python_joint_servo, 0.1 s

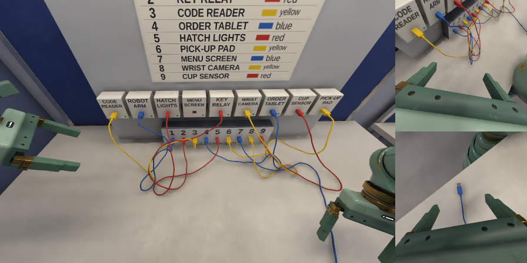R joints 47 99 -59 135 137 -100 -89, 212 -358 79, -44 21 -88, 44 90 -1, 108. L joints 73 90 -55 126 135 -72 -10, 417 286 220, 29 -58 -76, -90 -45 0, 110. Torso joints 279. Base. Head -3 44. Camera 172 -5 498, 72 -4 -70, -5 -100 0
right.servo_j([0.812, 1.728, -1.022, 2.361, 2.388, -1.747, -1.549])
right.gripper.move(0.108)
left.servo_j([1.277, 1.568, -0.952, 2.204, 2.351, -1.265, -0.183])
left.gripper.move(0.110)
torso.move(0.279)
base.move(0.000, 0.000, 0.000)
head.move(-0.053, 0.769)

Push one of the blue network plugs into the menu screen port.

right.servo_j([0.865, 1.731, -1.087, 2.359, 2.397, -1.771, -1.573])
left.servo_j([1.279, 1.568, -0.950, 2.204, 2.353, -1.268, -0.181])
